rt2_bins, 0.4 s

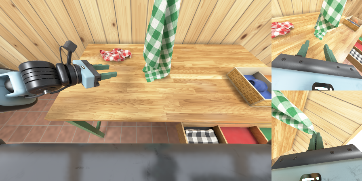R 609 -108 1302, 87 2 -50, 38 63 68, 2. L 494 111 981, 60 -68 -43, -75 -66 0, 50. Base. Head 0 55. Camera 202 0 1250, 57 0 -82, 0 -100 0

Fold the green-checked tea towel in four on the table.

0 129 129 131 83 130 154 255 128 128 128 128 128 128 139 128 128 128 128 128
